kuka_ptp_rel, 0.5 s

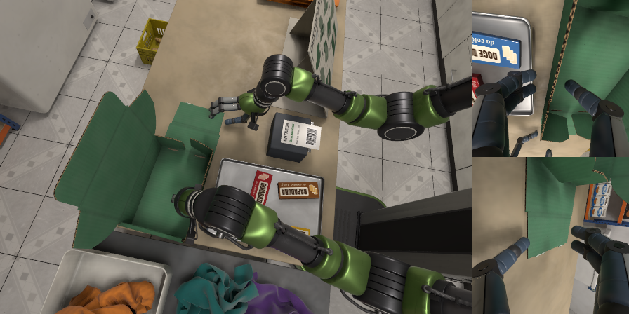R joints -3 16 91 3 -96 -13, 688 -160 51, 75 22 -62, 59 17 79, 59, tips 0 -39 145, 12 37 146, -12 37 146. L joints -9 23 88 -2 -66 -165, 678 112 66, 7 -15 -99, 100 6 6, 40, tips 0 30 146, 12 -28 146, -12 -28 146. Torso joints 588. Base. Camera 590 201 727, 3 -34 -94, -97 -24 5

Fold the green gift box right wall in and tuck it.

R: PTP_REL {A1 0.07, A2 -0.21, A3 0.35, A4 0.01, A5 -0.14, A6 -0.06}
R: GRIP(59.4)
L: PTP_REL {A1 -0.01, A2 0.02, A3 -0.45, A4 0.03, A5 0.32, A6 -0.08}
L: GRIP(40.6)
